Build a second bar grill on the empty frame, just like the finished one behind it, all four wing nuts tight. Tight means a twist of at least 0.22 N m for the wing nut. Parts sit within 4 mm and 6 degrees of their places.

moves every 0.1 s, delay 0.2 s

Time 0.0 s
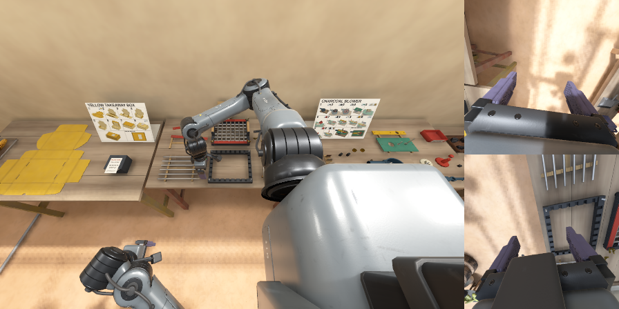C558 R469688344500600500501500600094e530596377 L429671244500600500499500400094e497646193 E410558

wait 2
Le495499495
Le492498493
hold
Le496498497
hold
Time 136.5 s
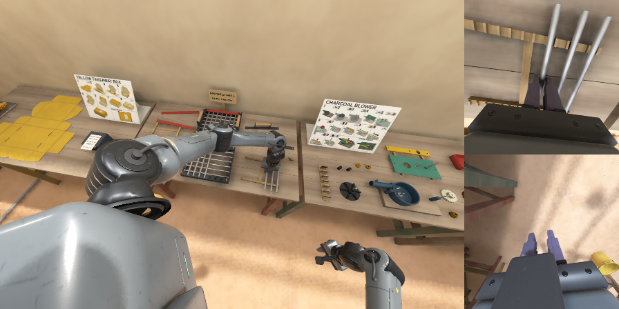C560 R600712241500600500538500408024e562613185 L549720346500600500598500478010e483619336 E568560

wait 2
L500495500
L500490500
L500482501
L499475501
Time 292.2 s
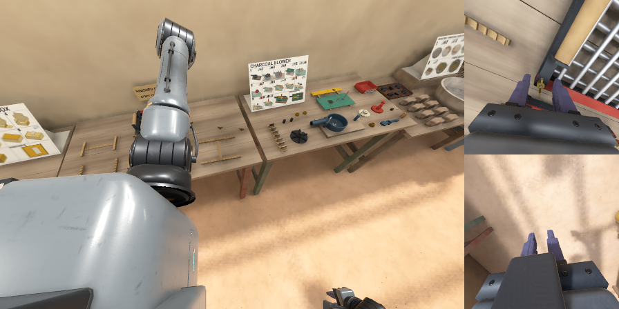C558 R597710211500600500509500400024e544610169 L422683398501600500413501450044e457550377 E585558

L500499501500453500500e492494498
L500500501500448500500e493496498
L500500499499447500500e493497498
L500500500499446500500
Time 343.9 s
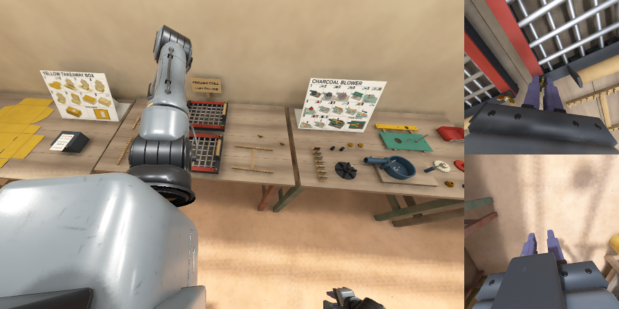C558 R599708211500600500510500400024e547609168 L414681405500600501434500425013e454553376 E585558

L500500501500511500500
hold
hold
L500501501500500500531
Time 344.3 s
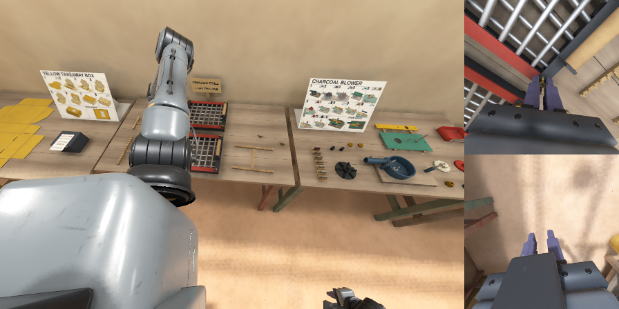C558 R599708211500600500510500400024e547609168 L414681405500600500410500457013e455554376 E585558

hold
hold
hold
hold
hold
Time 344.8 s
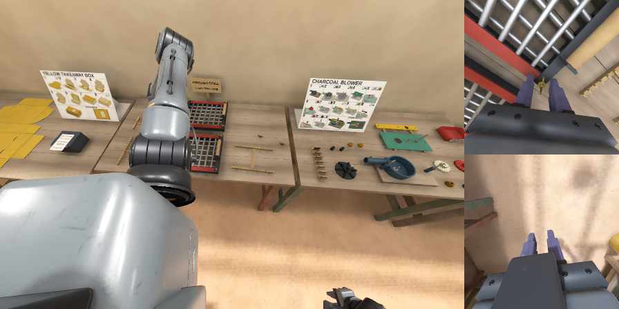C558 R599708211500600500510500400024e547609168 L414682405500600500409500458039e455555376 E585558

L500499500500499500500
L500499500500493500500
L500500500500485500500
L500500500500471500500
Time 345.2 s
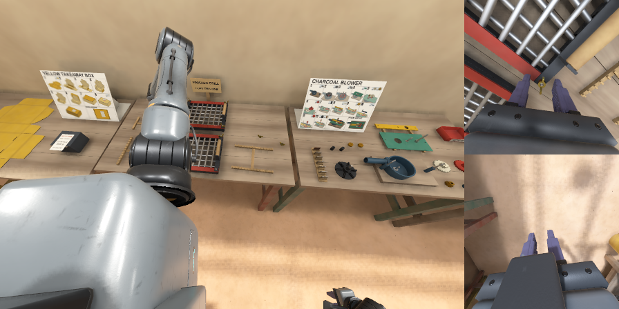C558 R599708211500600500510500400024e547609168 L414681405500600500410500457044e455554376 E585558

L500500500500456500500
L500499500500448500500
L500499500500446500500
L499500500500446500500
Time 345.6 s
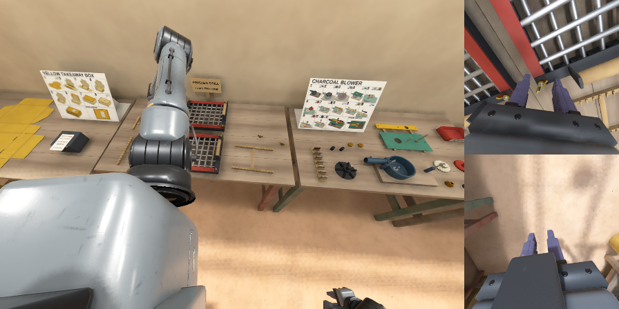C558 R599708211500600500510500400024e547609168 L414681405500600500444500417044e454554376 E585558

L500500500500446500500e492495498
L500500500500446500500
L500500500500447500500
L499500500500447500500
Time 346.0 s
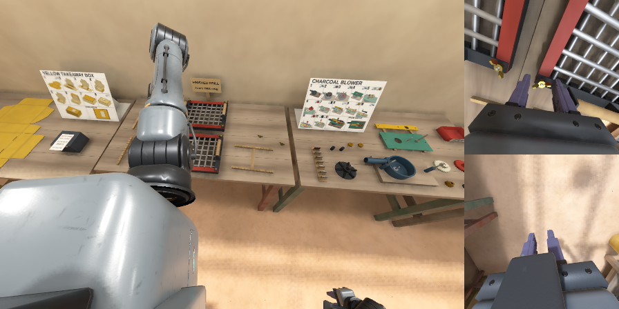C558 R599708211500600500510500400024e547609168 L414681405500600500523500403044e452552376 E585558

L500500500500446500500
L500500500500446500500
L500500500501447500500
L500500500501447500500
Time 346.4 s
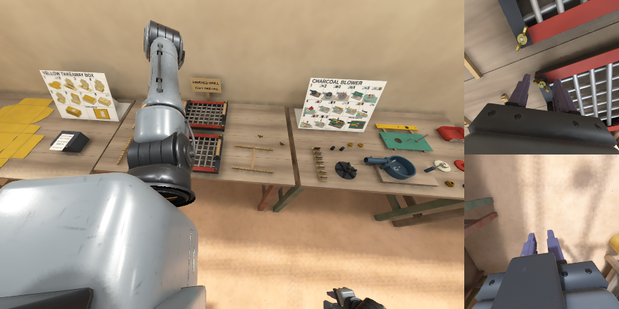C558 R599708211500600500510500400024e548609168 L414681405500600500587500450044e449550375 E585558

L500500500500446500500e487494496
L500500500500446500500e485494496
L500500500500446500500e486494496
L500499500500447500500e486495495
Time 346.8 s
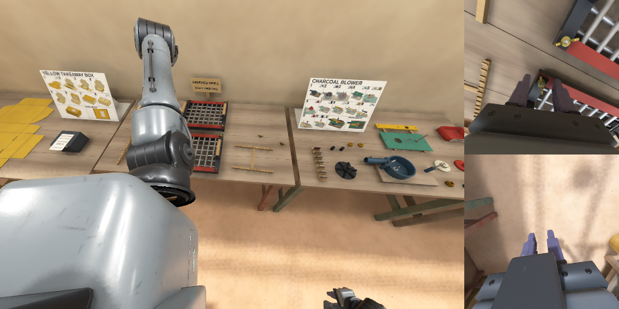C558 R599708211500600500510500400024e547609168 L414681405500600500596500529044e444548374 E585558

L500500500500447500500
L500500499500446500500
L500500500500446500500
L501500500500447500500
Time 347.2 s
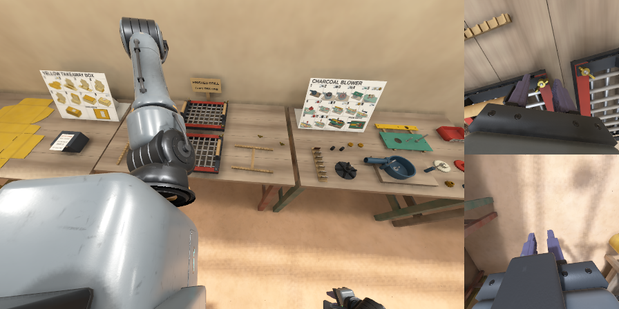C558 R599708211500600500509500400024e547609168 L413681405500600500544500590044e438546371 E585558

L500500500500447500500
L499500500500446500500
L499500500500446500500
L500500500500447500500
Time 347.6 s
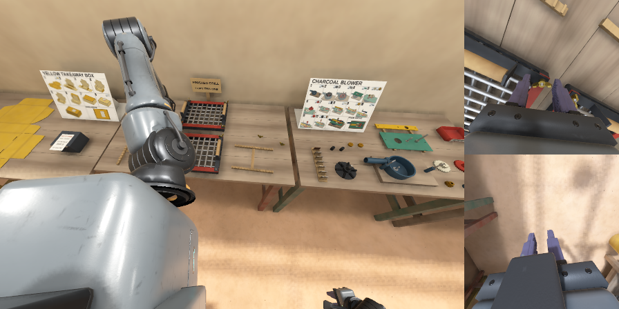C558 R599708211500600500510500400024e547609168 L414681405500600500464500593044e430545368 E585558

L501500501500447500500
L501500501500446500500
L500500500500446500500
L499500500500447500500
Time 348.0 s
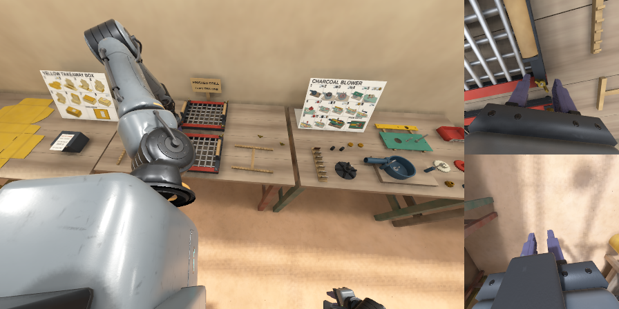C558 R599708211500600500510500400024e547609168 L414681405500600500412500547044e421546364 E585558

L500500501500448500500e471517483
L500500501500465500500e474517484
L500501499500487500500
L500500500
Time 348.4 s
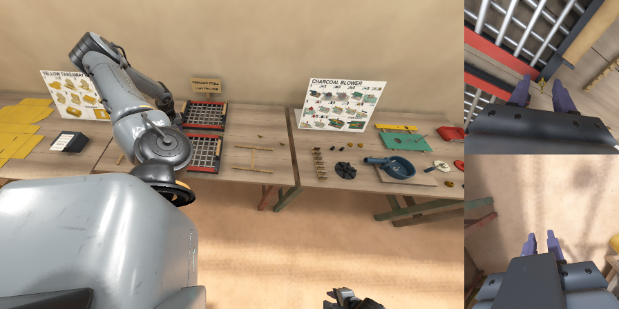C558 R599708211500600500510500400024e547609168 L414681405500600500405500468044e411551358 E585558

L501500500500500500460
L500500500500500500460
L500500500500500500460
hold
hold
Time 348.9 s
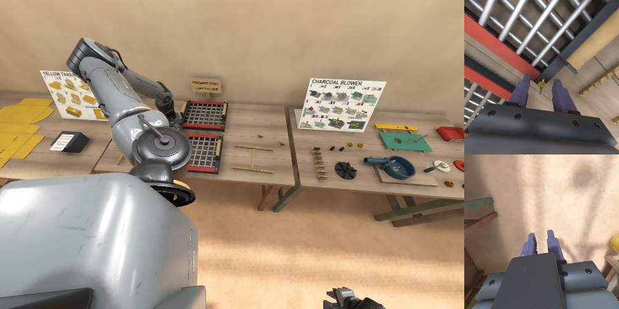C558 R599709211500600500510500400024e547609169 L414682405500600500410500457044e408554356 E585558

L500500500500501500468
hold
hold
hold
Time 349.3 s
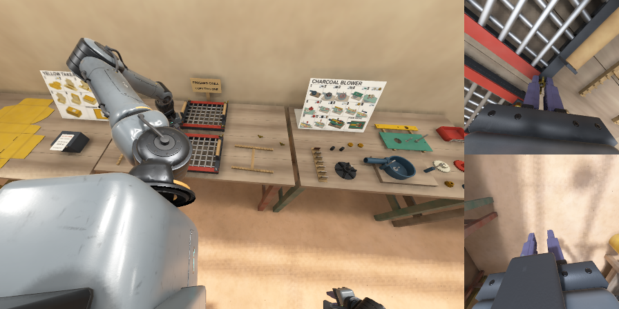C558 R599709211500600500510500400024e547609169 L414682405500600500410500457014e408553356 E585558

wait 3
L500500500500521500500
L500500500500543500500
L500500500500551500500
L500499500500552500500
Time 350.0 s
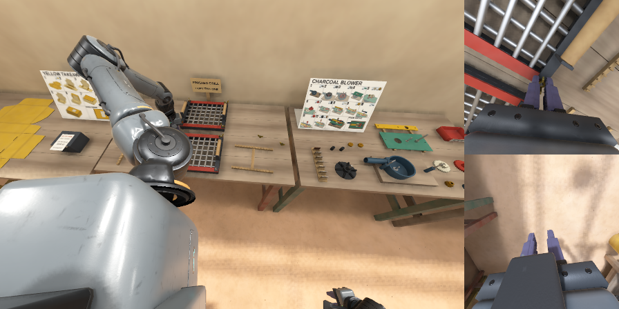C558 R599709211500600500510500400024e547609169 L414682405500600500402500478013e409552357 E585558

L500499500500552500500
L500499500500551500500
L500499500500551500500
L500499500500551501500
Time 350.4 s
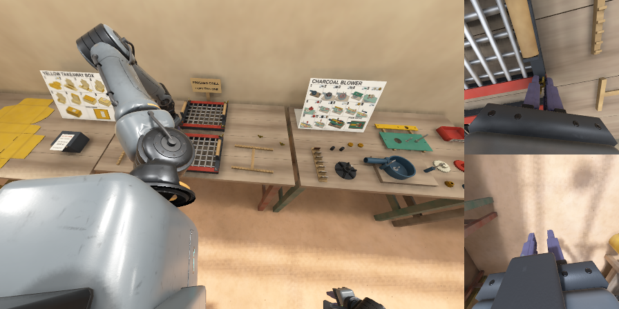C558 R599709211500600500510500400024e547609169 L414682405500600501416500554013e417548362 E585558

L500499500500551501500
L500499499500551500500
L500499500500552500500
L500499500500552501500
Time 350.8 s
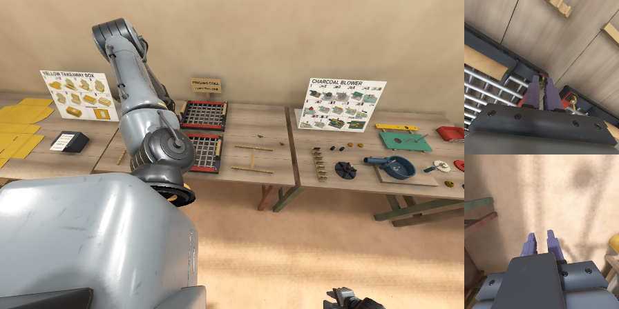C558 R599709211500600500510500400024e547609169 L414682405500600501469499595013e425546366 E585558

L500499500500551501500
L500499500500551501500
L500499500500551500500
L500499500500551500500
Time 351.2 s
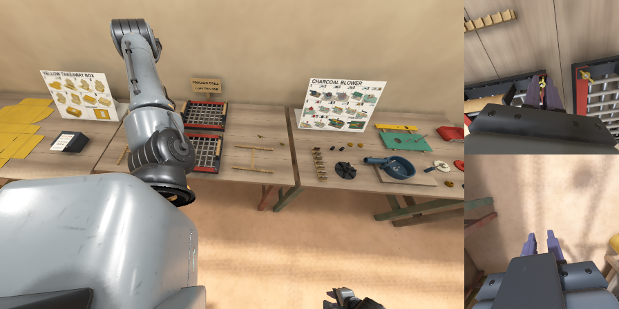C558 R599709211500600500510500400024e547609169 L414682405500600500545500589013e434546370 E585558

L500499500500552501500
L500499500500552501500
L500499500499551500500
L500499500499551500500
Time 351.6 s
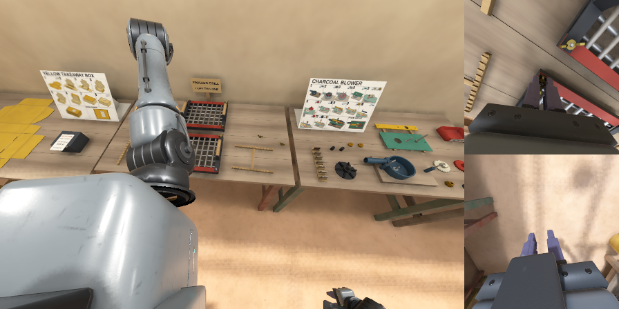C558 R599709211500600500510500400024e547609169 L414682405500600501595500531013e441547373 E585558

L500499500500552500500
L500499500500551500500
L500499500500551500500
L500499500500551500500
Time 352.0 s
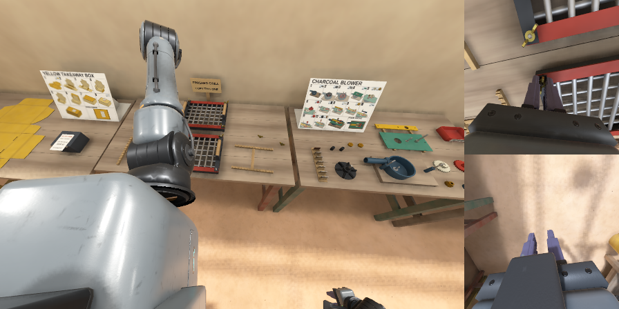C558 R599709211500600500510500400024e547609169 L414682405500600500584500446013e447550374 E585558

L500499500500552500500
L501499500500552500500
L500499500500552501500
L500499500500551500500
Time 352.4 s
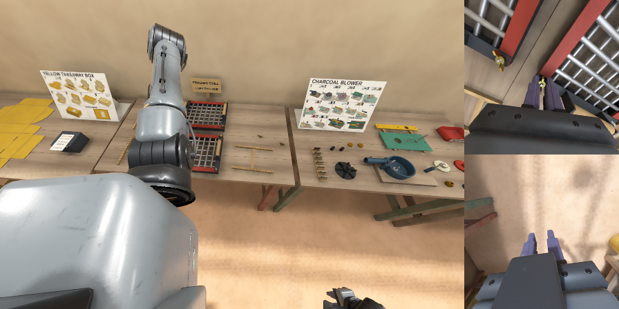C558 R599709211500600500510500400024e547609169 L414682405500600500521500402013e450552375 E585558

L500499500500551500500
L501499500500552500500
L500499500500552500500
L500499500500548500500
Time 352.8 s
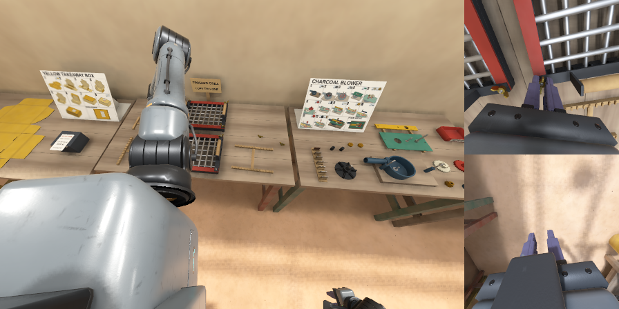C558 R599709211500600500510500400024e547609169 L414682405500600500446500416013e453554376 E585558

L500499500500529500500
L500499500500510500500
hold
hold
